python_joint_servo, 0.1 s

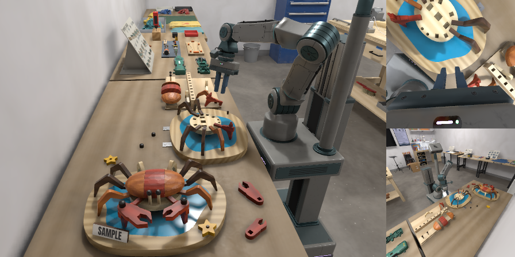R joints 94 -42 48 133 43 82 -110, 334 -30 136, 17 14 -97, 73 -68 3, 20. Torso joints 394. Base. Camera 594 1050 593, -12 -86 -50, -99 14 0
arm.servo_j([1.643, -0.734, 0.840, 2.317, 0.756, 1.437, -1.911])
arm.gripper.move(0.020)
torso.move(0.394)
base.move(0.000, 0.000, 0.000)

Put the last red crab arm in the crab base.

arm.servo_j([1.702, -0.737, 0.827, 2.350, 0.780, 1.403, -1.851])
